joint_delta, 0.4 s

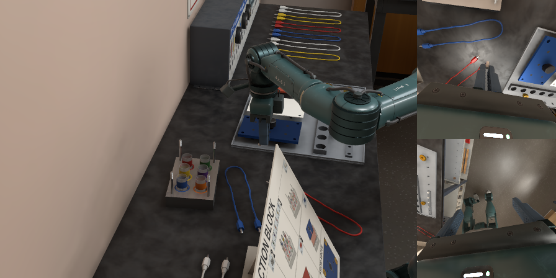R joints 107 40 -70 106 -67 115 -107, 382 -165 327, 0 0 -100, 0 -100 0, 110. L joints 90 110 -90 105 94 -93 51, 251 561 116, -4 -6 -100, 83 -56 0, 7. Torso joints 406. Base. Camera -882 1143 889, 79 -31 -52, -35 -94 2

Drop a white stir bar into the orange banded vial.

R500500500500499500500500 L510531508338435555257497 B500500500
